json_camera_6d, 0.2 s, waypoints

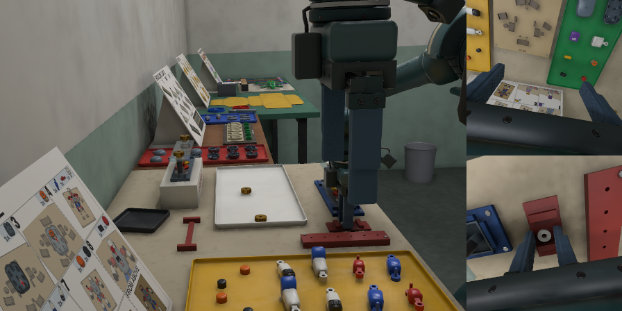R 238 135 1053, 4 96 26, 2 26 -97, 28. L 97 9 431, 4 97 26, -1 26 -97, 110. Base. Camera 429, -4 -97 -26
{"right": {"position": [0.238, 0.135, 1.053], "rotation": [0.999, -0.042, 0.008, 0.019, 0.259, -0.966], "gripper": 0.028}, "left": {"position": [0.097, 0.009, 0.431], "rotation": [0.999, -0.033, -0.019, -0.010, 0.259, -0.966], "gripper": 0.110}, "base": [0.000, 0.000, 0.000]}

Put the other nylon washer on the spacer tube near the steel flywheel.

{"right": {"position": [0.237, 0.134, 1.052], "rotation": [0.999, -0.042, 0.008, 0.019, 0.259, -0.966], "gripper": 0.000}, "left": {"position": [0.097, 0.009, 0.431], "rotation": [0.999, -0.033, -0.019, -0.010, 0.259, -0.966], "gripper": 0.110}, "base": [0.000, 0.000, 0.000]}
